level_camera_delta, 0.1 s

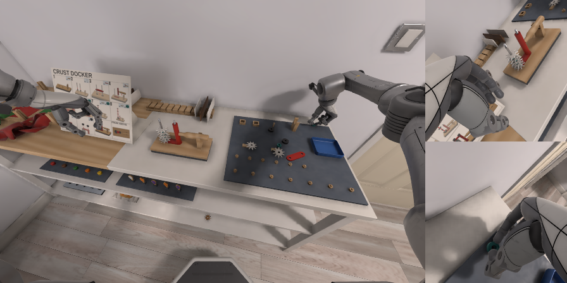R 531 509 617, -24 97 -2, 96 24 12, 4, tips 17 36 122, 19 64 123, 7 48 68, -11 47 60. L -404 328 376, 0 100 0, -63 0 -78, 30, tips 15 -28 135, 26 -74 136, 7 -74 135, -11 -44 71. Base. Head 0 46. Camera 531, 0 72 70, 100 0 0

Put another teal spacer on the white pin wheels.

R500498500500500500496t501507498i501494498m500500500r500500500 L500500500500500500499t500500500r500500500 B500500500 E500500
